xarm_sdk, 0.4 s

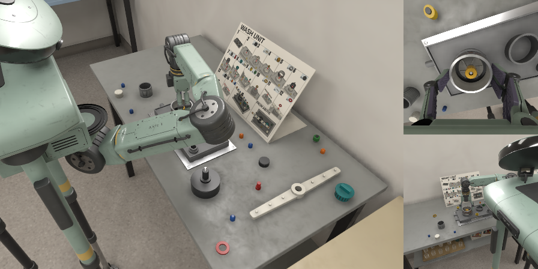R 588 158 83, 0 0 -100, -28 -96 0, 83. Base. Camera 189 -690 824, 36 63 -69, 87 -50 0
arm.set_servo_cartesian([588.0, 158.2, 83.0, -179.8, -0.1, -16.2])
arm.set_gripper_position(585)
base.move(0.0, 0.0, 0.0)

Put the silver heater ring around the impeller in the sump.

arm.set_servo_cartesian([587.8, 158.2, 72.8, -180.0, 0.3, -15.9])
arm.set_gripper_position(531)
base.move(-0.2, 0.1, 0.0)
